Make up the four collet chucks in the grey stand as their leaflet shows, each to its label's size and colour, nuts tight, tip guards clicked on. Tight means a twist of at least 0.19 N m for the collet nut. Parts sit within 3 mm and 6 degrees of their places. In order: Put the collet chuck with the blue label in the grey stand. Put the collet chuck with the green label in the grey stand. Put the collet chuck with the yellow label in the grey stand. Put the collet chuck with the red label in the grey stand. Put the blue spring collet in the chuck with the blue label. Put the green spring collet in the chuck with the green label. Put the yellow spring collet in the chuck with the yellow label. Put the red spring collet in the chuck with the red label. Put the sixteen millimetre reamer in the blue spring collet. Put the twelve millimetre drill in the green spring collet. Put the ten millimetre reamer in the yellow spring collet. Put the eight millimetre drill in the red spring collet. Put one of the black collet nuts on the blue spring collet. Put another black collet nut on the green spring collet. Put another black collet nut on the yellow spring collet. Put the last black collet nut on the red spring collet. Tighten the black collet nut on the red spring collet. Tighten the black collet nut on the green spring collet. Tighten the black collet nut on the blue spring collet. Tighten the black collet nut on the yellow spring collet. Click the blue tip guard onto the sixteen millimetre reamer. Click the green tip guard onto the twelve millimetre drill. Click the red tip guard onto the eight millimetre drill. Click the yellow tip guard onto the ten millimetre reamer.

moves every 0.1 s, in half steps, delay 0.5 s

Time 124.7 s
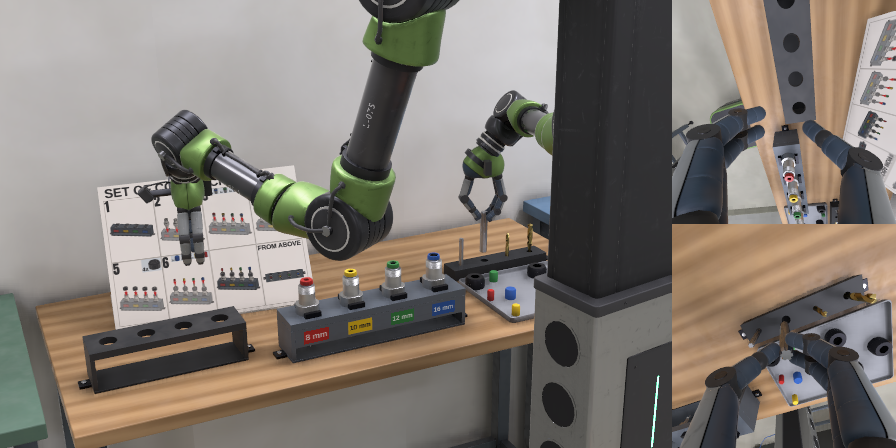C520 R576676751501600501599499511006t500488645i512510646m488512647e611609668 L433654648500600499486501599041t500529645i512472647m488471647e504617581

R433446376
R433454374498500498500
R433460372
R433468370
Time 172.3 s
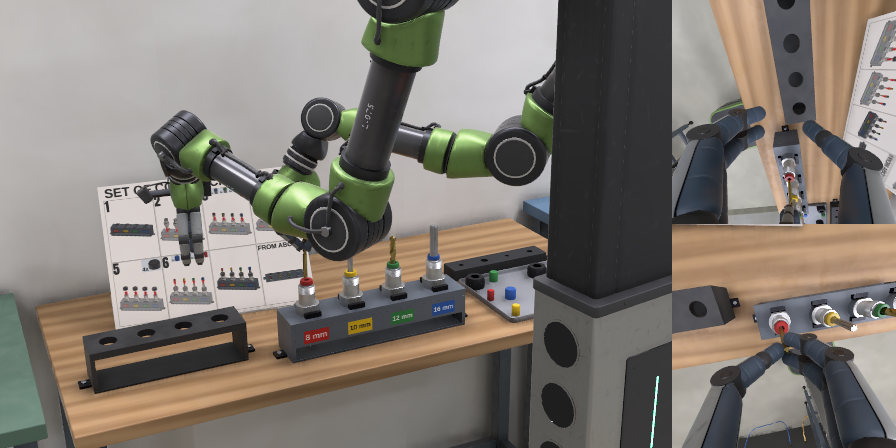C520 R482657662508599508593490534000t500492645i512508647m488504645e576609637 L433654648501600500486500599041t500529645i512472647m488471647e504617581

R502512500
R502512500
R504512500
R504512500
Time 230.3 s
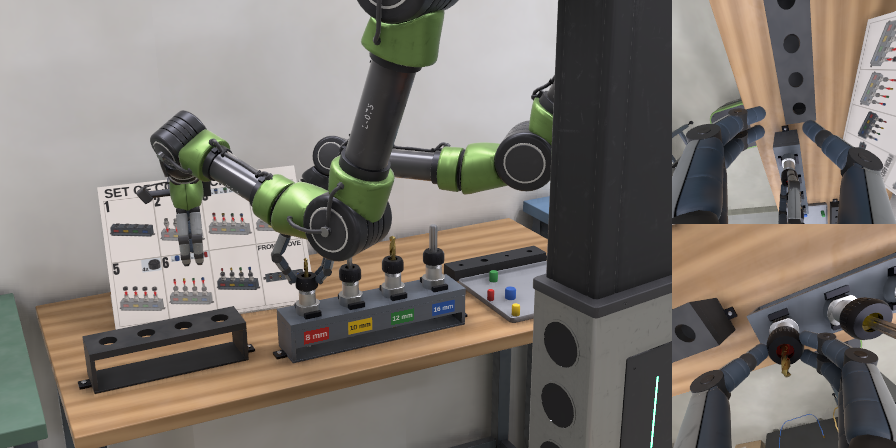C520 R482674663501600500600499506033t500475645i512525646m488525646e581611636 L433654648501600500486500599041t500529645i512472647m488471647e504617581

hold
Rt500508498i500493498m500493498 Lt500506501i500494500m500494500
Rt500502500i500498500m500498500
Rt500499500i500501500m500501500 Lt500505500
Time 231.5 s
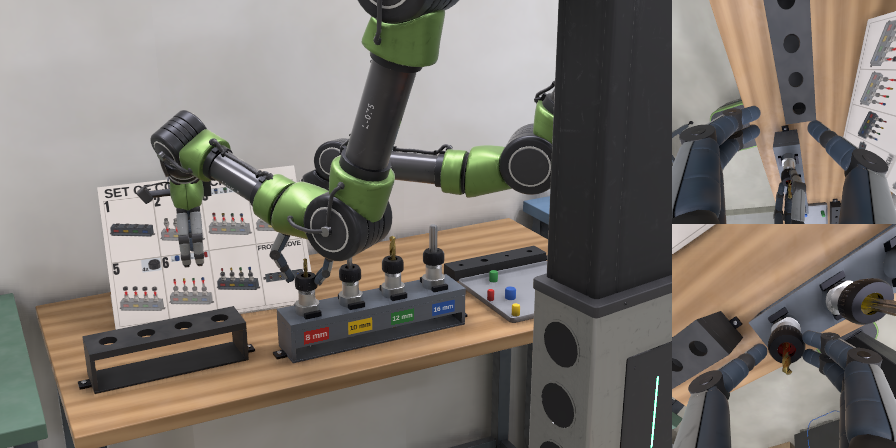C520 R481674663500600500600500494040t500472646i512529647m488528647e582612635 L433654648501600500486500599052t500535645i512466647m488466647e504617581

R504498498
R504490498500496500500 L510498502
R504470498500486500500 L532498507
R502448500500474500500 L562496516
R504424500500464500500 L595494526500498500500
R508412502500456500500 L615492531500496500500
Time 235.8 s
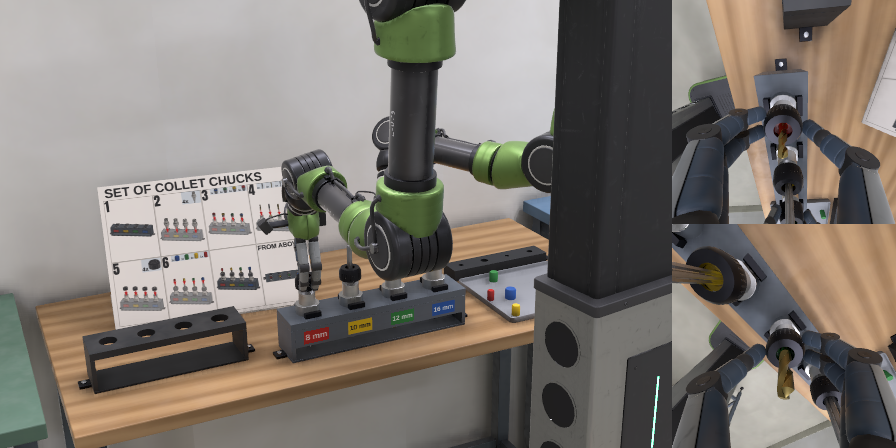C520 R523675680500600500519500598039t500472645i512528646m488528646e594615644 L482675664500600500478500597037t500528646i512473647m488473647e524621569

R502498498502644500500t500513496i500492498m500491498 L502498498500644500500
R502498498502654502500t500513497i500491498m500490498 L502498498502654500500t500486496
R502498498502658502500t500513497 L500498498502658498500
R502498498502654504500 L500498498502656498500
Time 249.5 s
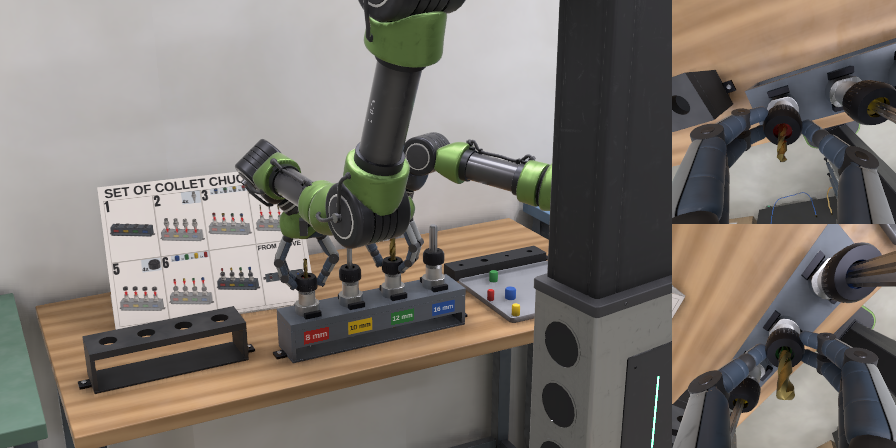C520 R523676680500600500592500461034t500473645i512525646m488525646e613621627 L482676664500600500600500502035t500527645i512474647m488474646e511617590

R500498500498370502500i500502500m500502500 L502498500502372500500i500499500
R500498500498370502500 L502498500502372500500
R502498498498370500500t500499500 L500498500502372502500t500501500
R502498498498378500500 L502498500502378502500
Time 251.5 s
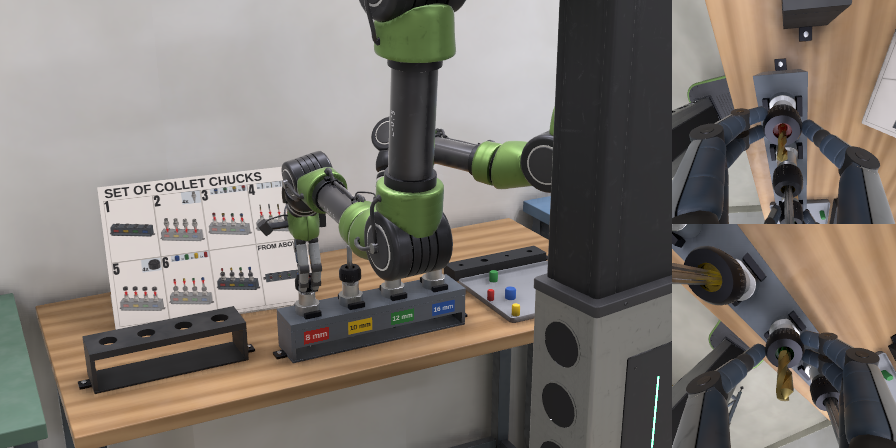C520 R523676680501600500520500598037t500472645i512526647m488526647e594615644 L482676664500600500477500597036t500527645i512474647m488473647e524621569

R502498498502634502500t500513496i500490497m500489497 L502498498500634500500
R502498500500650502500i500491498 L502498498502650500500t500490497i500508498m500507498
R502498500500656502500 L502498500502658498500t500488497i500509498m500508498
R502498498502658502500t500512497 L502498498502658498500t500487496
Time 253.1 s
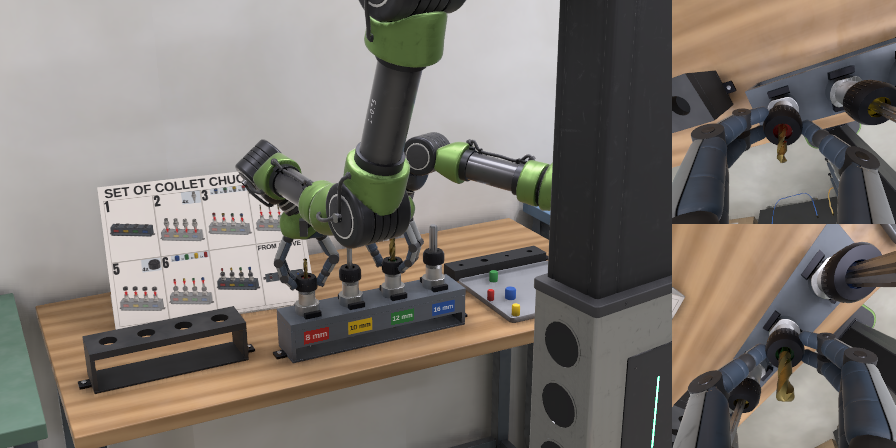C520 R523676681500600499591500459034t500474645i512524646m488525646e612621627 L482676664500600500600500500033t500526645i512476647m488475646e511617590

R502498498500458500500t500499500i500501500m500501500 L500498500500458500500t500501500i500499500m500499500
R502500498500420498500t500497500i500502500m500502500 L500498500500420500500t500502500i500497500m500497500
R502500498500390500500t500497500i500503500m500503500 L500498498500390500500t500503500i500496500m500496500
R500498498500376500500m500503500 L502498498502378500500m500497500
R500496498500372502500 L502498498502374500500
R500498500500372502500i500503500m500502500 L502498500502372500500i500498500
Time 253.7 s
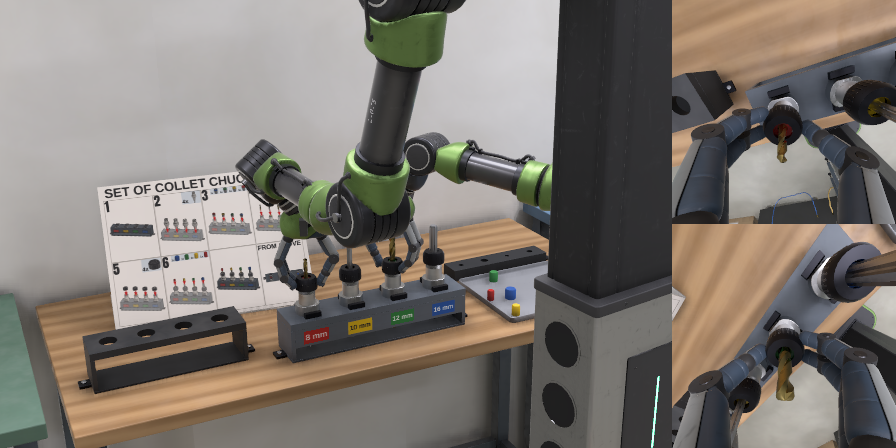C520 R523676681500600500591500459035t500473645i512525647m488526647e612621627 L482676664500600500600500501034t500526645i512475647m488474646e511617590

R500498498498372502500i500502500 L502498500502372500500t500501500
R500498500498372500500t500499500 L502498500502372500500
R500498500498370500500i500501500 L502498500502372502500
R502498500498378500500 L502498500504378502500t500501500
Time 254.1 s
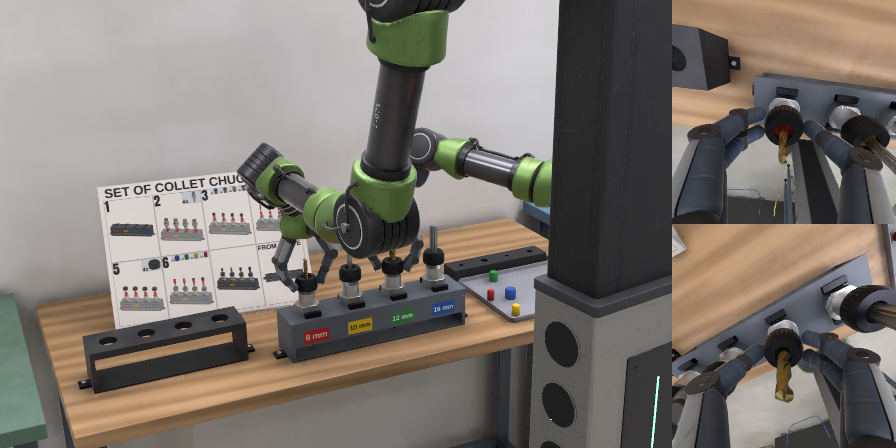C520 R524676680501600500600499509041t500470645i512528647m488528647e610620630 L482676664499600499587501550041t500530645i512472647m488471646e514619583

R502496498498410500500 L502498500504412502500
L502498500
hold
hold
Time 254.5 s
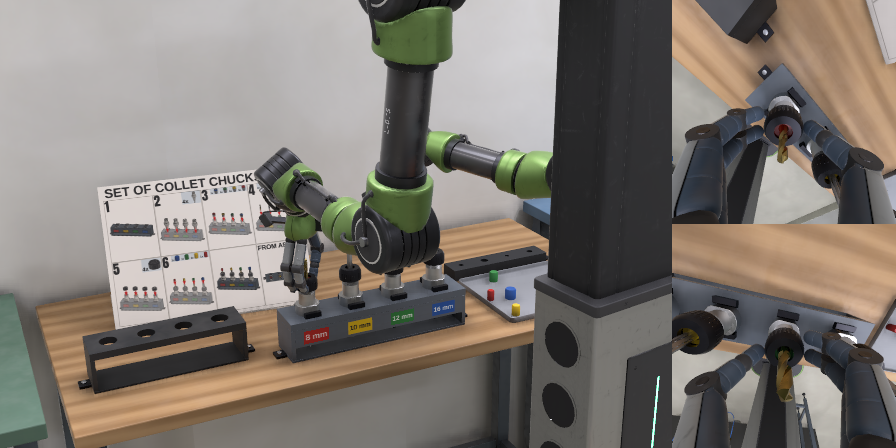C520 R523676680500600501569499572043t500469645i512530647m488530647e602618638 L482676664500600499533501595043t500531645i512470647m488470646e521621574

Lm500499500
hold
Rt500505500i500495500m500495500 Lt500496500i500506499m500505500
Lm500505500
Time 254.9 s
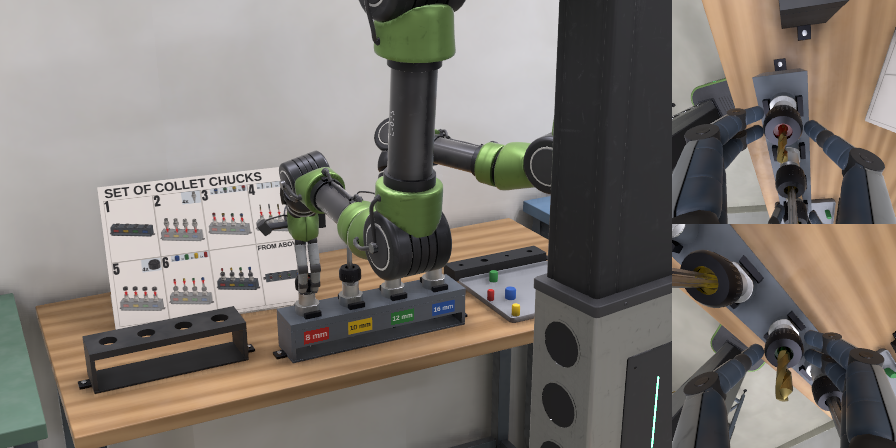C520 R523676680500600500521500598044t500469645i512530647m488530647e595615643 L482676664500600500479500598044t500531645i512470647m488470646e524621569

R502500498500502500500i500495500m500495500 Lt500496500
R502500498500504500500t500499500i500495500m500495500 L502498498500502500500t500496500i500500501m500505500
Rt500499500i500499500m500498500 Lt500496500i500499500m500500501
R502500500500504500500t500505499i500496499m500497499 L502498500500504500500t500497499i500504499m500503499
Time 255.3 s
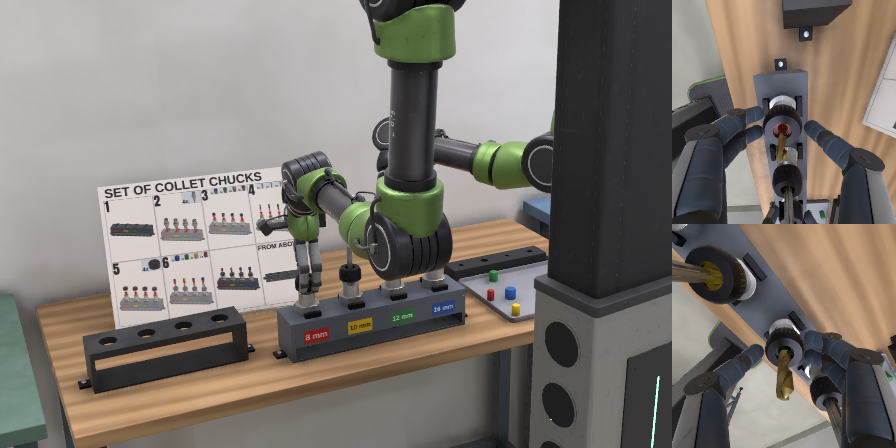C520 R523676680500600500519500598044t500469645i512530647m488530647e594615644 L482676664500600500477500597044t500531645i512470647m488470646e524621569

R502500498500526500500t500511498i500493498m500493498 L502498498500526500500t500492498i500508498m500507498
R502500498500566500500t500514496i500490497m500490497 L502500498500566500500
R502500498500606500500i500490497 L502498498500606500500t500491498i500508498m500508498
R502500500500634500500t500513496i500489497m500490497 L502498498500634500500t500490497
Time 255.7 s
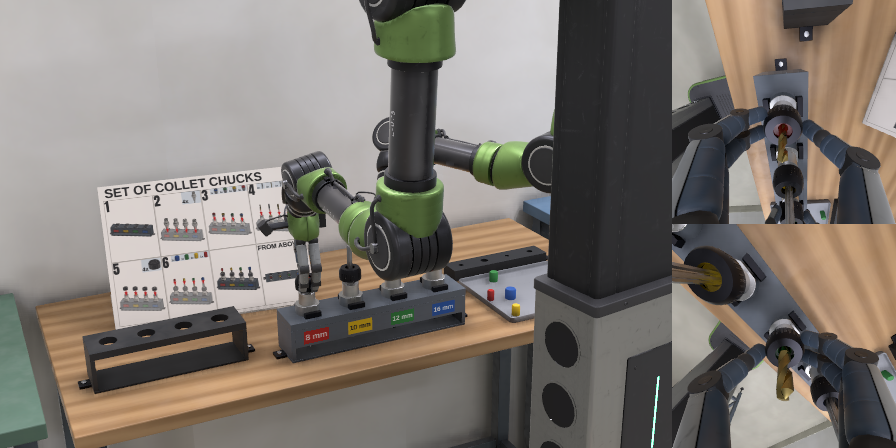C520 R523676680500600500520500598037t500472645i512526647m488525647e594615644 L482676664500600500477500597036t500527645i512473647m488474647e524621569

R502498500500648500500 L502498498502650500500t500489497i500508498m500508498
R502498500502656502500 L502498500502658500500t500487496i500509498m500509498
R502498500502658502500 L502498500502658498500
R500498498502652504500 L502498498500652498500
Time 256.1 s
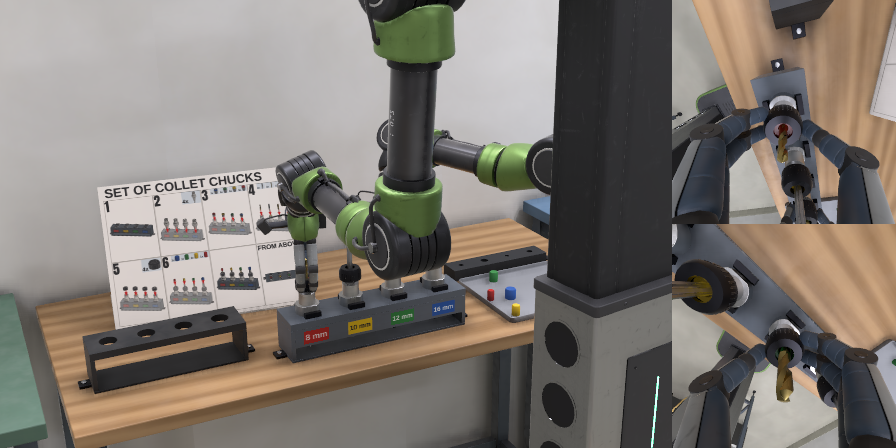C520 R523676680501600500539500592034t500474645i512525646m488524646e596616642 L482676664500600500497500600034t500526645i512475646m488475646e524621569

R500498498502640504500 L502498498500642498500
R498498498502602504500 L502498498498604498500
L502498498498560498500
R498498498502524502500
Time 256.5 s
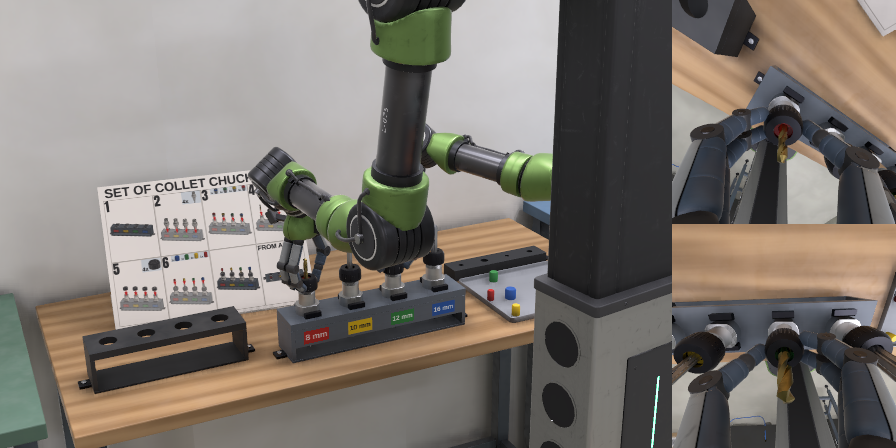C520 R524676680502600500594498535033t500474645i512524646m488524646e605619634 L482676664499600500571501571033t500526645i512476646m488476646e518620577

hold
hold
R500498498502500500500
hold
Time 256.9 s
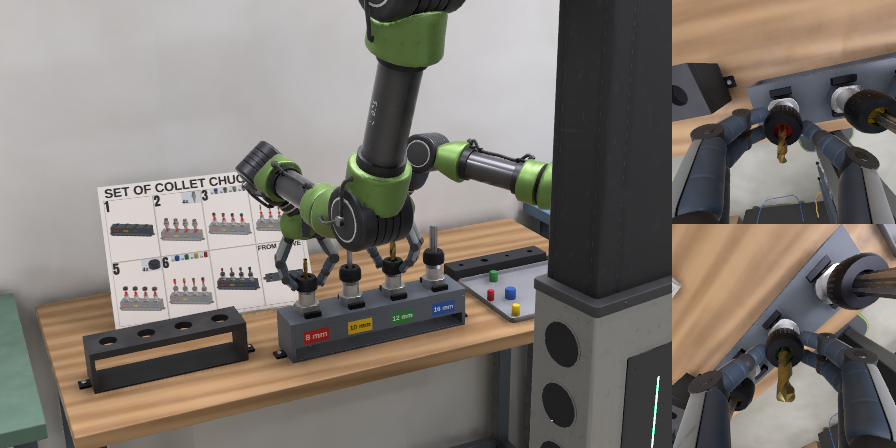C520 R524676681501600499593499464033t500474645i512525646m488524646e612621628 L482676664499600501600501506033t500526645i512476646m488476646e512617588

hold
Rt500507498i500494499m500494499 Lt500493499i500505499m500506499
R500498498500492500500t500501500i500499500m500499500 L502498498500492500500t500499500i500501500m500501500
R502498498500458500500t500499500i500501500m500501500 L500498498500458500500t500501500i500499500m500499500
R502500498500420500500t500497500i500502500m500503500 L500498500500420500500t500502500i500497500m500497500
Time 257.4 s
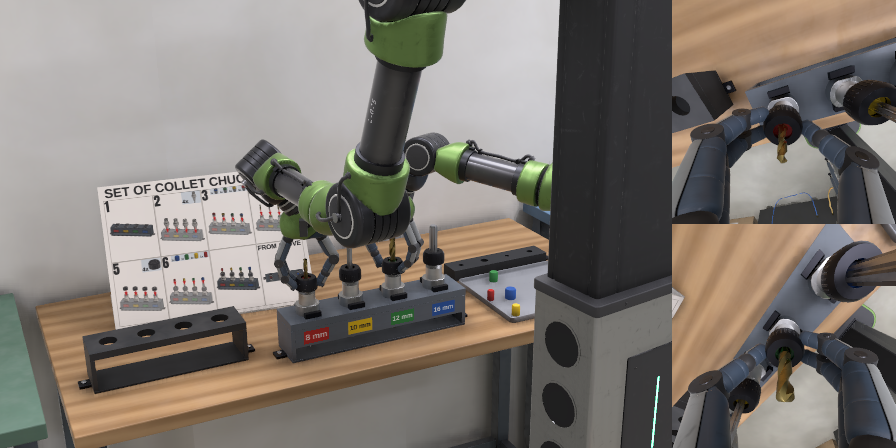C520 R523676681500600499591500459033t500474645i512525646m488524646e612621627 L482676664500600500600500500033t500526645i512476646m488476647e511617590

R502500498500390500500t500496500i500503500m500504500 L500500500500390500500t500503500i500496500m500496500
R502498498500376500500 L502498500502378500500t500503500
R500496500500372502500 L502498498502374500500
R500498500500372502500i500502500m500502500 L502498498502372500500t500501500i500498500m500498500
R500498500498372502500 L502498498502372500500
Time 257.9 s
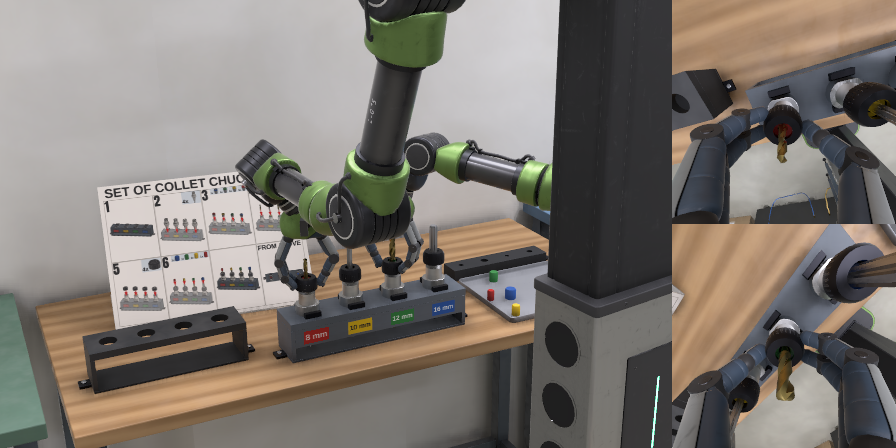C520 R523676680500600500593499464036t500473645i512526647m488525647e612621628 L482676664500600500600500506035t500527645i512475647m488474647e511617589

R500498500498372500500 L502498500502372500500
R500498500498370500500i500501500m500501500 L500498500502372502500t500501500
R502498498498378500500 L502498500504378502500
R502496498498412500500 L502496502504412502500
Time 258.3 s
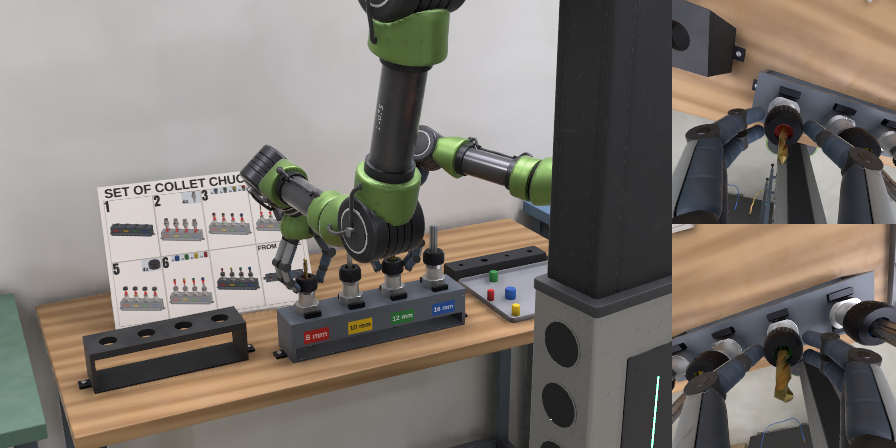C520 R524676680501600500596499527042t500469645i512529647m488528647e608620632 L482676664500600499577501564042t500531645i512471647m488471647e516620580

R502496498498450498500
hold
hold
L502500498
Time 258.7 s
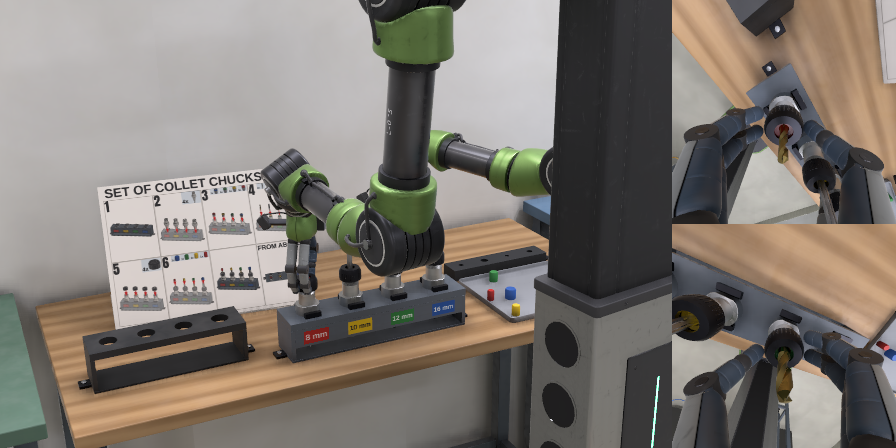C520 R523676680500600501555499584044t500469645i512530647m488530647e600617640 L482676663501600498515501599044t500531645i512470647m488470647e522621572

R502500498
hold
hold
L502500498
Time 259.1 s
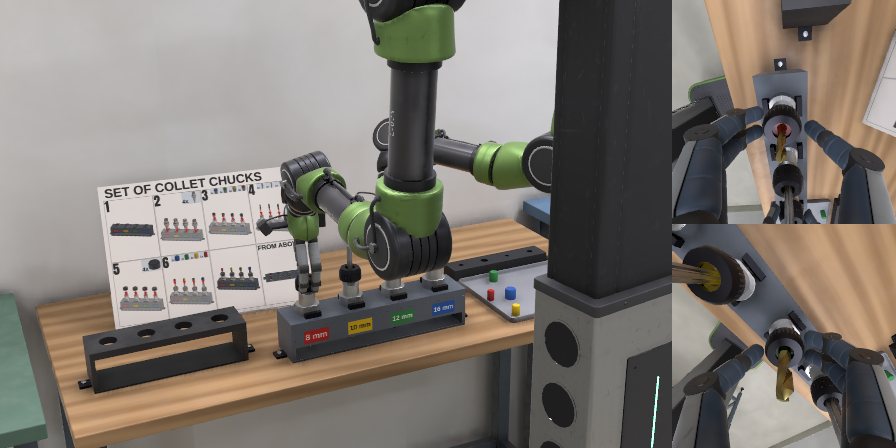C520 R524676680500600500519500598044t500469645i512530647m488530647e594615644 L482676664500600500477500597045t500532645i512470647m488470647e524621569

R502500498
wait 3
Rt500504500i500496500m500496500 L502498498t500496500i500505500m500505500
R502498500500502500500i500495500m500495500 L504498498m500506500
R502498500500504500500t500504500i500495500m500495500 L504498498500502500500t500495500i500505500
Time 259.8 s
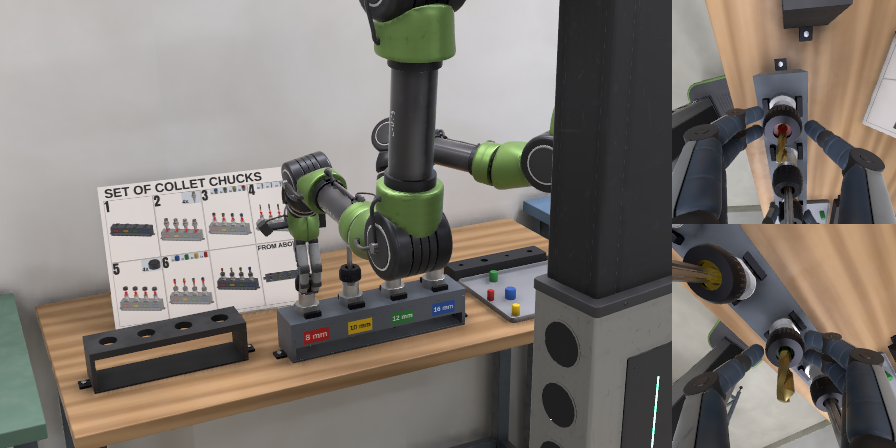C520 R524676680501600500519500598044t500469645i512530647m488530647e594615644 L482676664500600500477500597045t500532645i512470647m488470647e524621569

Rt500504500i500495500m500495500 Lt500496500i500505500m500506500
R502498498500504502500t500499500i500498500m500495500 L502498498500504500500t500499500i500501499m500502499
R502498498500510502500t500502500m500498500 L502498498500510500500t500495499i500505499m500505499
R502498498500544500500t500507498i500494498m500495498 L502500498500546500500t500490497i500508497m500508497
R502500498500586500500t500512496i500491497m500492497 L502500498500586500500t500487496i500511497m500510497
R500500498502622500500t500513496i500490497m500491497 L502498498500622500500
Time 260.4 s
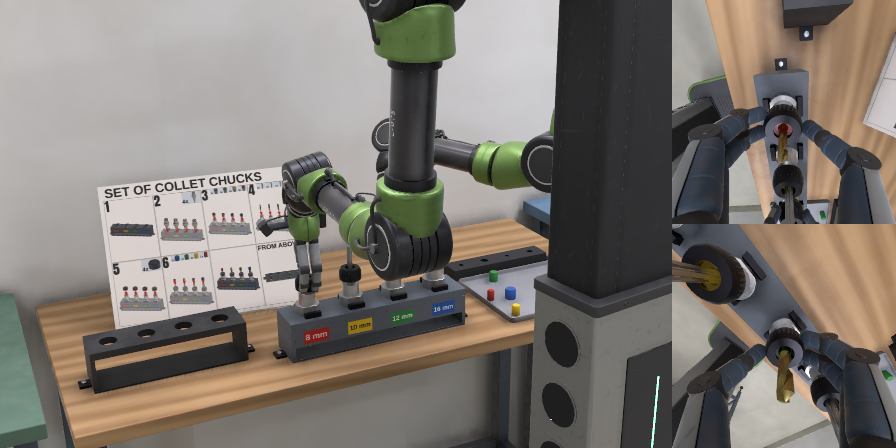C520 R524676680501600500519500598037t500472645i512527647m488526647e594615644 L482676664500600500477500597037t500528645i512473647m488474647e524621569

R502498500502644500500i500490498m500491498 L502498500500642500500t500487497m500509498
R502498500502654502500t500513497 L502498500502654500500
R502498500502658502500 L502498500502658500500
R502498500502654504500 L502498500502656498500
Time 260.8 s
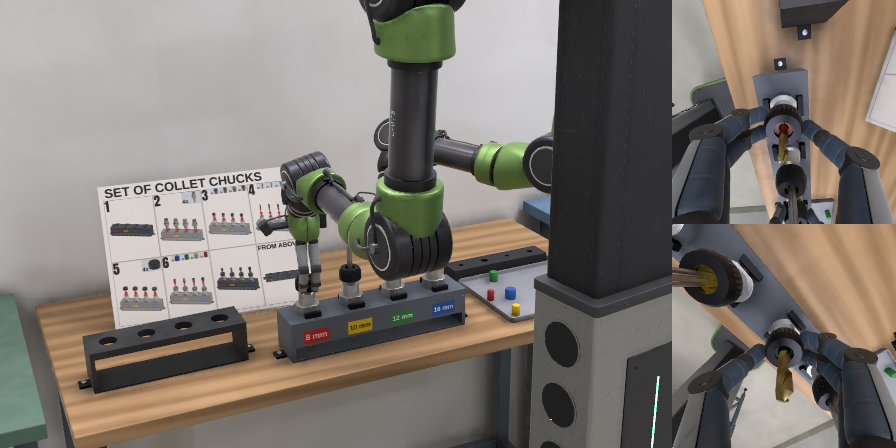C520 R524676680500600500526500596035t500473645i512525647m488525647e595615643 L482676664500600500484500599035t500527645i512475647m488476647e524621569

R500498500502648504500 L502498500500650498500
R500498500502624506500 L502498500498624498500
R500498500502580504500 L502496500498582498500
hold
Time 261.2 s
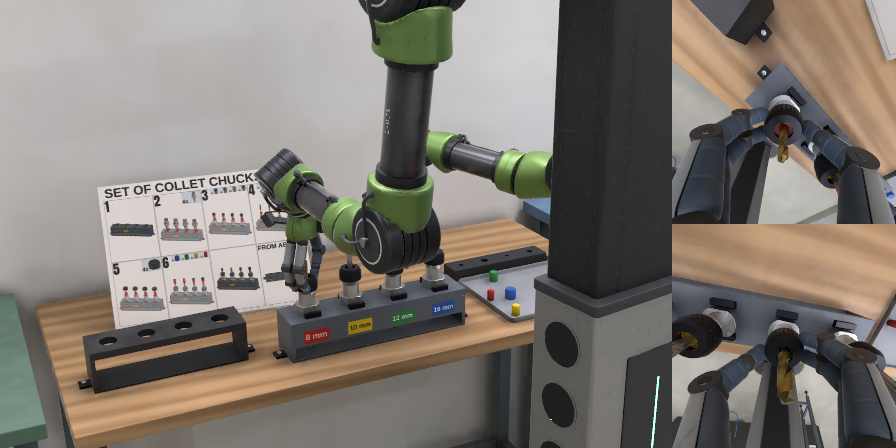C520 R524676680502600500584498554033t500474645i512524647m488524646e604619635 L482676663499600499553501585033t500527645i512475646m488477646e519621576

hold
hold
hold
Rt500510498i500492498m500493498 L502498500500498500500t500490497i500509498m500508498
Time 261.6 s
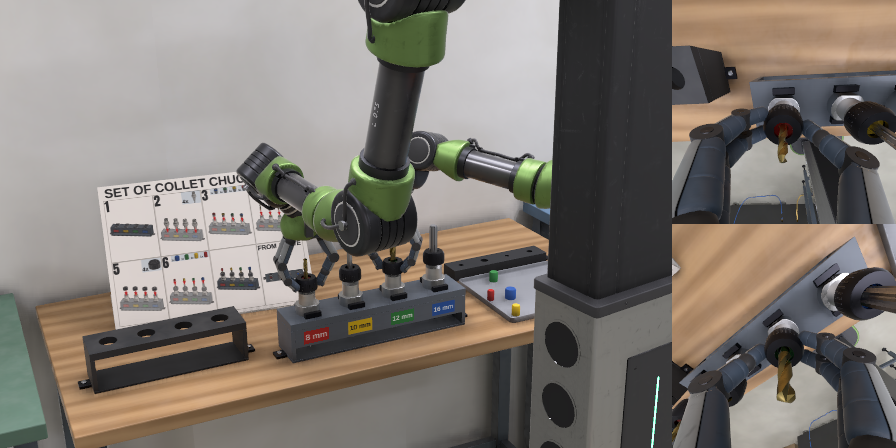C520 R524676680502600499597498475033t500474645i512524647m488523646e611621628 L482676663499600501598501518033t500526645i512475646m488476647e512618587

R502498498502492500500t500504499i500497499m500497499 L502498500500492500500t500496499i500503499m500503499
R502498498500458500500t500499500i500501500m500501500 L502498500500458500500t500501500i500499500m500499500
R502500498500420500500t500498500i500502500m500502500 L502498500500420500500t500502500i500498500m500498500
R502500498500392500500t500497500i500503500m500503500 L502498500500390500500t500503500i500497500m500497500
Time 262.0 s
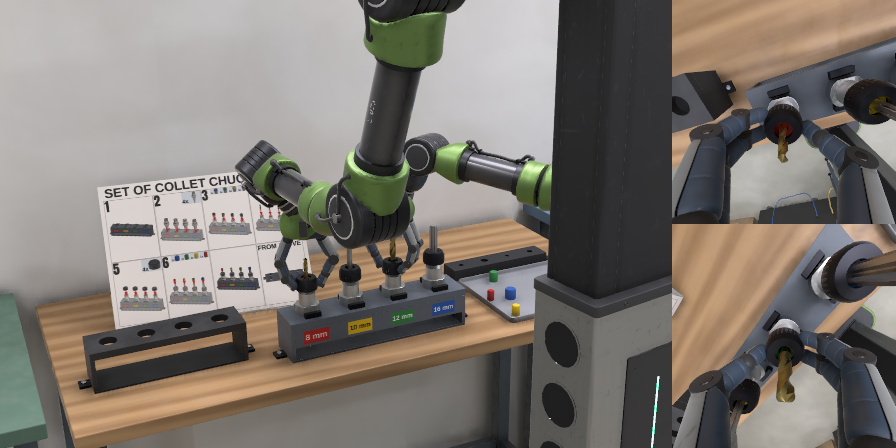C520 R523676680501600499591499459033t500474645i512524647m488524647e612621627 L482676663500600500600500500033t500526645i512475646m488476647e511617590

R502498498500378502500t500497500i500504500m500504500 L502498498500378500500t500503500i500496500m500496500
R502498498498372502500t500497500 L502498498502374500500i500497500
R500496500498370502500t500499500i500503500m500503500 L502498498502372500500m500497500
R500498500498370502500m500502500 L502500498502372500500
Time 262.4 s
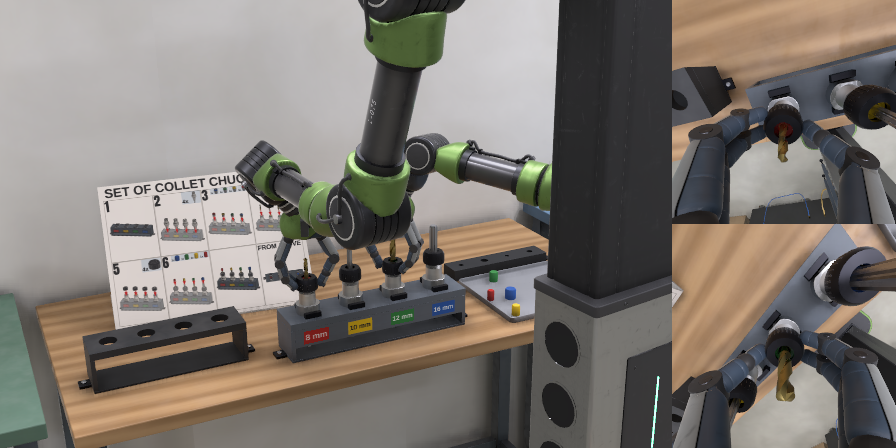C520 R524676680501600500595499470036t500473645i512526647m488525647e612621627 L482676664500600500599500511036t500528645i512474647m488475647e511617589

R500498500498372500500 L502500500502372500500
R500498498498372500500 L500498500502372502500
R500496498498378500500 L500498500502378502500
R502496498498412500500t500499500 L502496500504412502500
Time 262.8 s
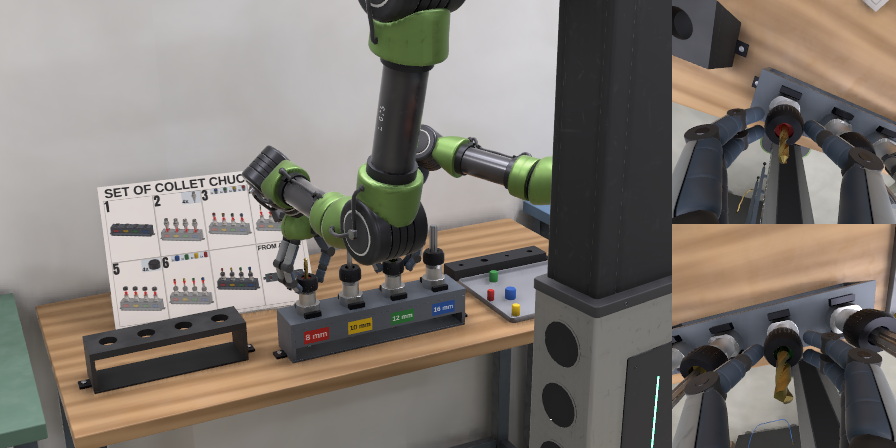C520 R524677680501600500594499535043t500469645i512529647m488529647e609620632 L482676664500600499571501571043t500531645i512470647m488471647e516620580

R502496498498450500500 L502498500
R502498498
hold
hold
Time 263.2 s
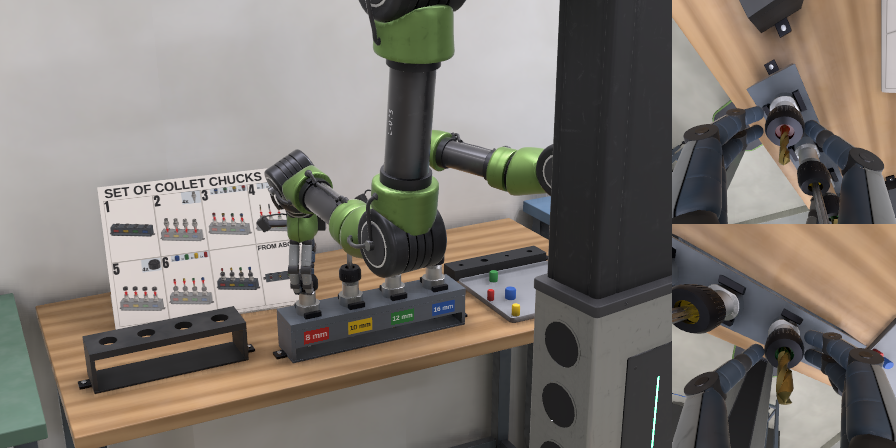C520 R524677680500600501547499588044t500469645i512531647m488530647e600617640 L482676663501600499506501600044t500531645i512470647m488470647e522621572

hold
Rt500505500i500494500m500495500 Lt500495500i500505500m500506500
R500498500502502500500
R500498500502504500500t500505500i500494500m500495500 L502498498500502500500i500505500
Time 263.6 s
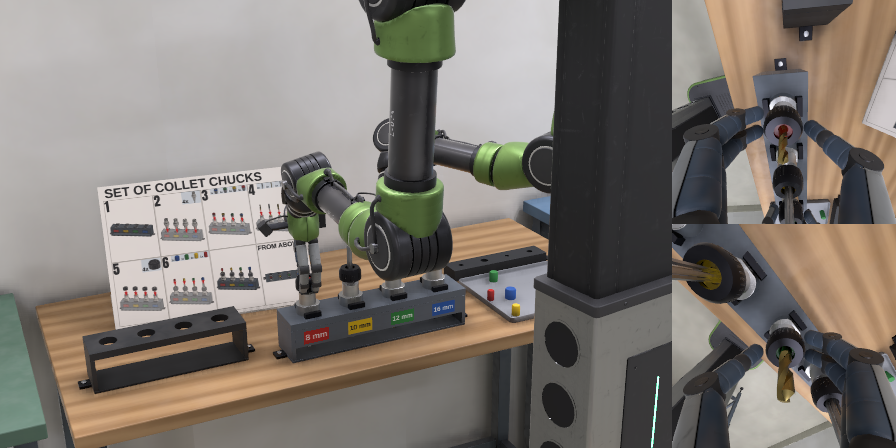C520 R524676680500600499519501598045t500468645i512531647m488530647e594615643 L482676664500600501477499597044t500531645i512470647m488470647e524621569

Rt500505500i500494500m500495500 Lt500501500i500505500m500502500
R502498498500504500500t500501500i500498500m500499500 L502498498500504500500t500501500i500505500m500501500
R502498498500510500500t500505499i500495499m500496499 L502498498500510500500t500497499i500501499m500503499
R502500498500546500500t500510497i500492497m500492497 L502500498500546500500t500491498i500504498m500506498
R500500500500586500500t500513496i500489496m500489497 L504500498498586500500t500486496i500507497m500510497
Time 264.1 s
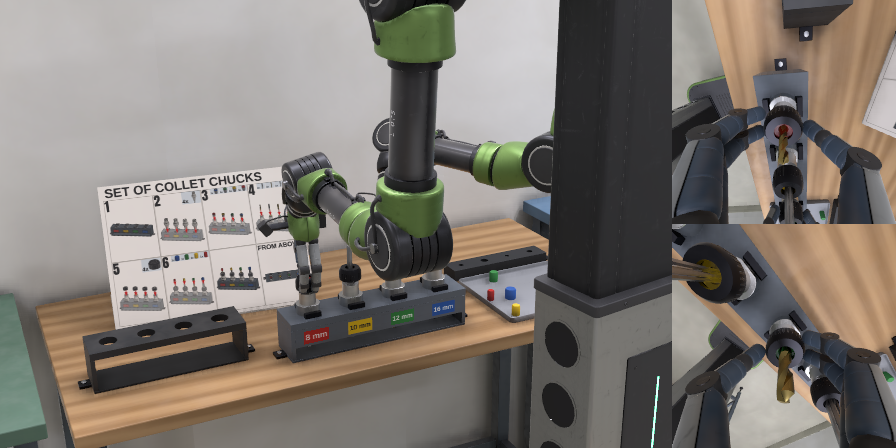C520 R524676680500600500519500598038t500471645i512527647m488527647e594615644 L482676664500600501477499597038t500528645i512473647m488473647e524621569

R502500500500622500500 L504498498500622500500t500486496i500509497m500510497
R502498498500642500500t500513496i500489497m500489497 L504498500500644500500i500509498
R502498498500654502500i500490497 L502498498502654500500
R502498498502658502500 L502498498502658498500
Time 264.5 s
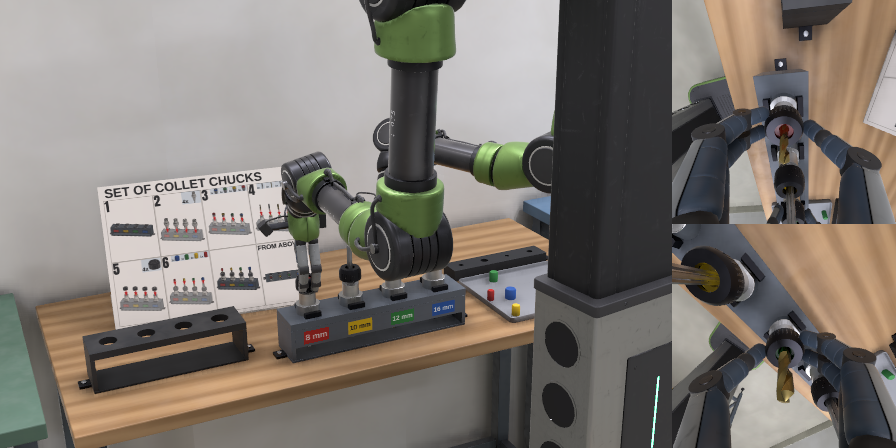C520 R524676680500600500521500598036t500473646i512525648m488526647e595615643 L482676664500600500479500598037t500529645i512476647m488474647e524621569

R502498498502654504500 L502498498500656498500
R502498498502648504500 L502498498500650498500
R500498498502622504500 L502498498498624498500
R500498498504578504500 L504496496498580498500
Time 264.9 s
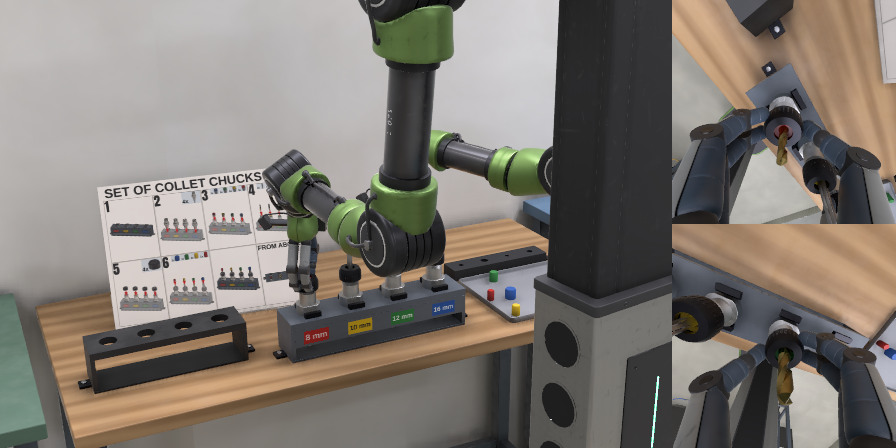C520 R523676680502600500570499571033t500474645i512524646m488524646e602618638 L482676664499600499534501594034t500527645i512476646m488475646e521621573

R500496498504538502500
L502498496
hold
hold
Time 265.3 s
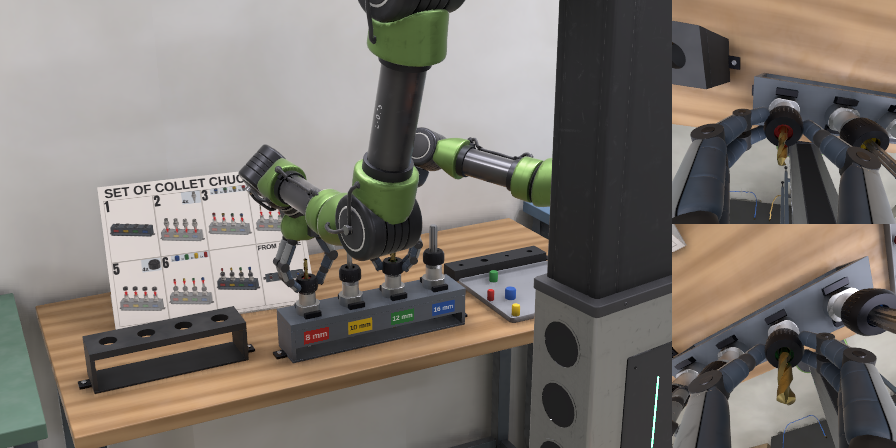C520 R524676681502600499600498492033t500474645i512524646m488524646e611621629 L482677664499600501594501535034t500527645i512476646m488476646e514619584

R500498498t500510497i500492498m500492498 Lt500490497i500507498m500508498
R500498498500492500500t500504499i500497499m500497499 L502498498500492500500t500496499i500503499m500503499
R502498498500458500500t500499500i500501500m500501500 L502498498500460500500t500501500i500499500m500499500
R502498498500420500500t500498500i500502500m500502500 L500498498500420500500t500502500i500498500m500498500
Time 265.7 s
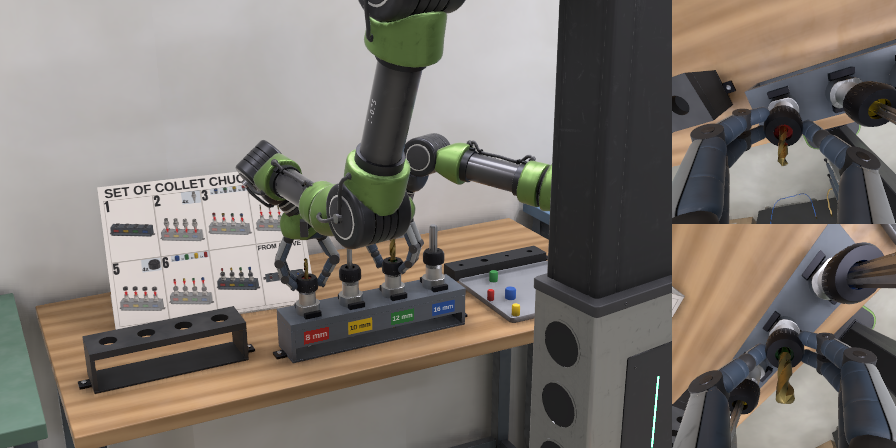C520 R524676681500600500591500459033t500474645i512524646m488524646e613621627 L482676664500600500600500501034t500527645i512476646m488475646e511617590

R502498498500392500500t500497500i500503500m500503500 L500498498500390500500t500503500i500497500m500497500
R502498498500378500500t500497500i500503500m500503500 L502498498502376500500t500503500
R502498498498372500500 L502498500502374500500
R500498500498370502500t500499500i500503500m500502500 L502498500502372500500
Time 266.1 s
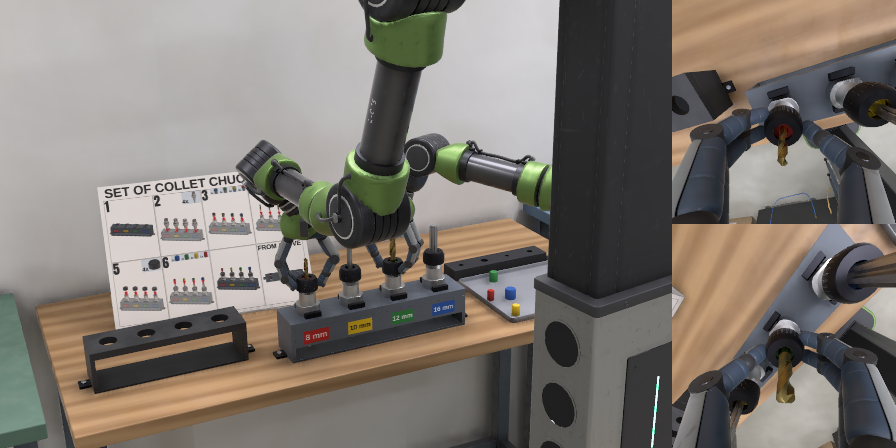C520 R523676681500600500592500461034t500474645i512525647m488525646e613621627 L482676664500600500600500503035t500527645i512475646m488474646e511617590

R500498500498370502500 L502498500502372500500i500498500m500499500
R500498500498372502500 L500498500504372500500i500498500m500499500
R502498498498372500500t500499500m500501500 L500498500504372502500i500498500m500499500
R502498498498378500500 L502496500504380502500m500499500
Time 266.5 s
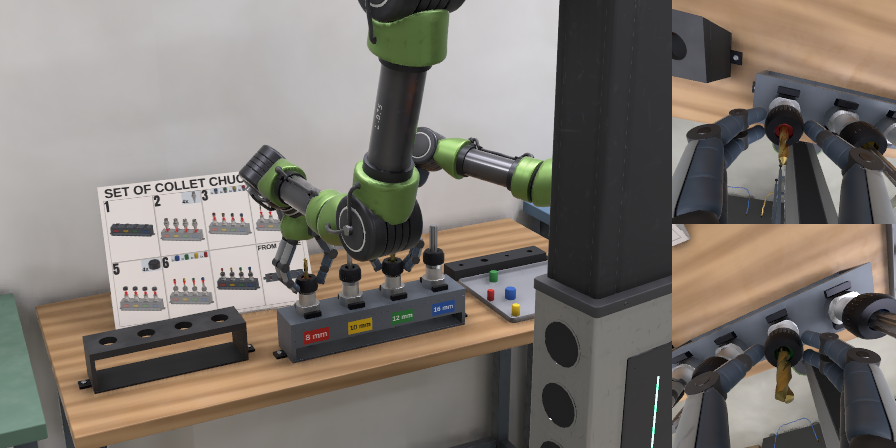C520 R524677680502600500598498518041t500470645i512528647m488528646e610620630 L482676663499600499582501557041t500530645i512473646m488471646e515619583

R502496498498412498500 L502496500504412502500
R500498498498450498500 Lt500501501
R500498498
hold
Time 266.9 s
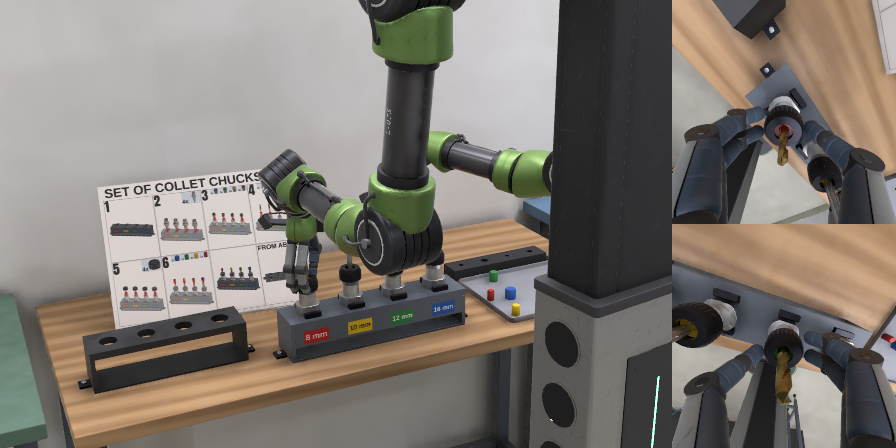C520 R524677680500600501562499578043t500469645i512530647m488530646e602618638 L482677664500600499524501597043t500531645i512471646m488471646e521621573

hold
hold
hold
hold
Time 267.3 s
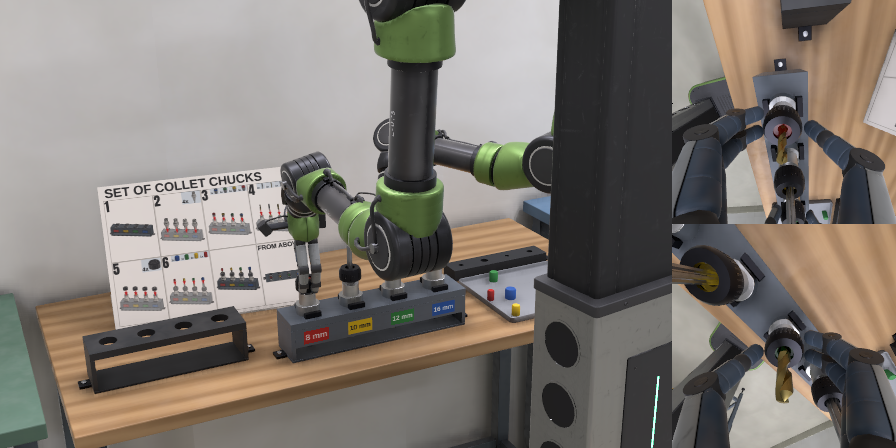C520 R524676680500600500520500598045t500468645i512530647m488530646e595615643 L482676664500600501478500597044t500532645i512470646m488470646e524621569

R502498500
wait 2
Rt500504500i500495500m500495500 Lt500495500i500505500m500505500
R502498498500502500500
R502498498500504500500t500504500i500495500m500495500 L502498500500502500500t500494500
Rt500499500i500495500m500495500 Lt500494500i500504500m500499500
Ri500495500m500499500 L502498500500504500500t500499500i500504500m500499500
R502498500500510502500t500504499i500497499m500497499 L502498498500510500500t500496498i500503499m500504499
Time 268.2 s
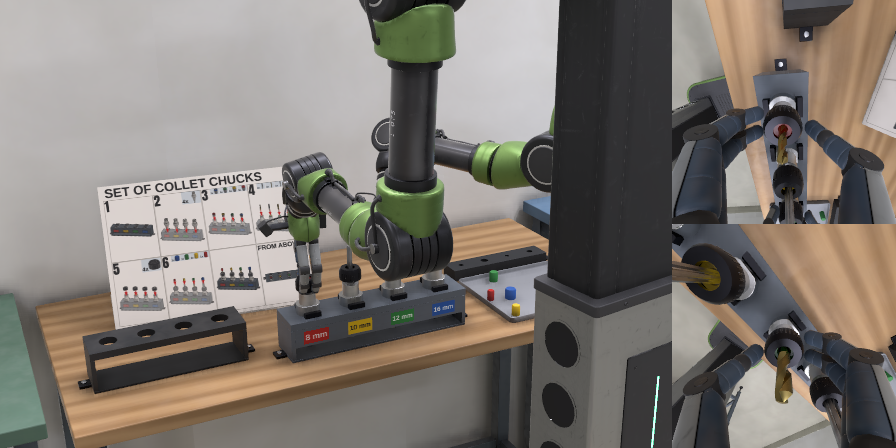C520 R524676680501600500519500598044t500469645i512530647m488530646e594615644 L482676664500600501477499597045t500532646i512470646m488470646e525621569

R500498498502546502500t500510498i500493498m500494498 L502500498498546500500t500491497i500507498m500508498
R500500498502586500500t500514496i500490496m500490497 L504500498498586500500t500492498m500507499
R500498498502622500500t500511497i500492497m500492498 L502498498500622500500t500491498m500506499
R502498500500642502500i500492498m500491498 L502498498502644500500t500490497i500507498m500506499
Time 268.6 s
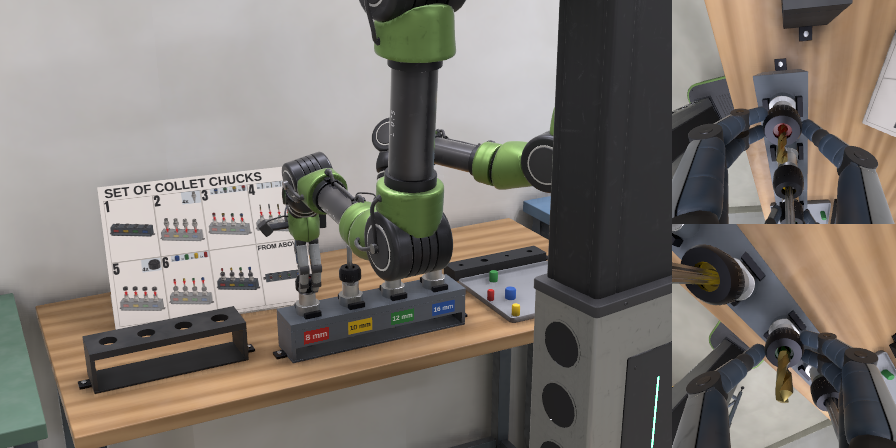C520 R524676680501600500520500598037t500471645i512525647m488525647e594615644 L482676664500600501478499597036t500526646i512474647m488472647e524621569

R502498498500654502500t500511498i500491498 L502498498502654498500t500488496i500508498m500507498
R502498500500658502500t500512497m500490498 L502498498502658498500t500487496i500509498m500508498
R500498498502654502500 L502498498500656498500
R500498498502648504500t500513497 L502498498500650498500m500509498
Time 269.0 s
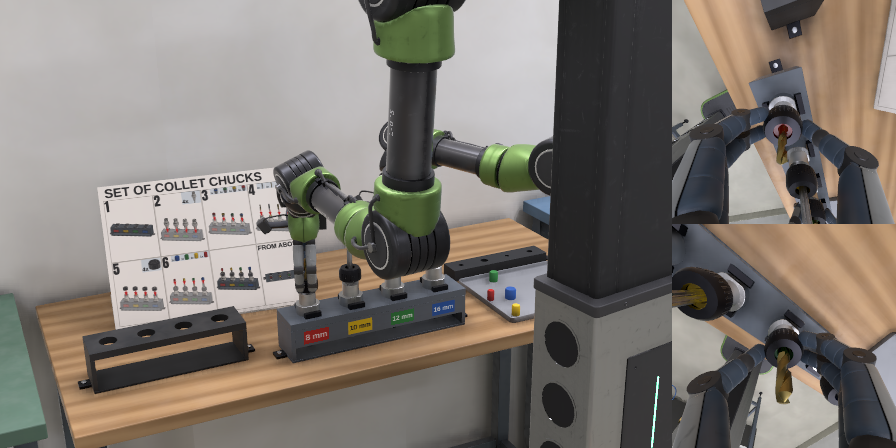C520 R523676680501600500547499589034t500473645i512523646m488524646e597616642 L482676664500600499505501600034t500526645i512475646m488474646e524621570

R500498500504622504500 L502498498498624498500
R498498500504580504500 L502498498498580498500
L502498498498540498500
hold
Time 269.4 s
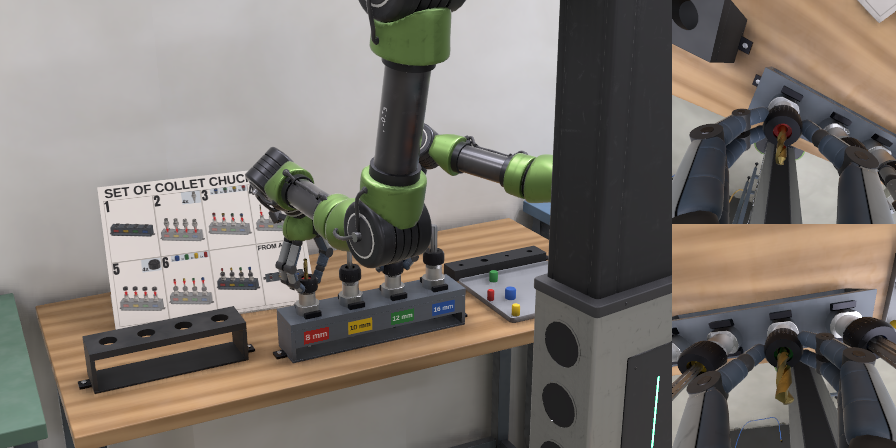C520 R524676681502600499597498524034t500473645i512523646m488524646e607620633 L482677664499600500578501562033t500525645i512476646m488475646e517620579

hold
hold
R500498498500498500500t500509498i500491498m500491498 Lt500490497i500508498m500507498
R502498498500490500500t500503499i500497499m500497499 L500498498500492500500t500496499i500503499m500503499
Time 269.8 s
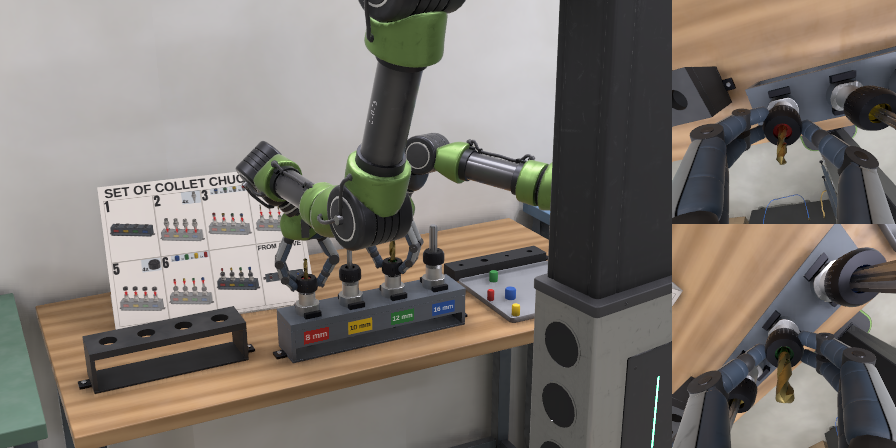C520 R523676681501600499592499462033t500473645i512524647m488524647e612621628 L482677664500600501600500504033t500525645i512475646m488475646e511617589

R502498498500458500500t500499500i500501500m500501500 L500498498500458500500t500501500i500499500m500499500
R502498498500420500500t500498500i500502500m500502500 L500498500500420500500t500502500i500498500m500498500
R502500498500390500500t500497500i500503500m500503500 L500498500500390500500t500503500i500497500m500497500
R502498498500376500500t500497500i500504500m500504500 L502498498502376500500t500503500i500496500m500496500
R500498498498372502500i500503500 L502498498502372500500m500498500
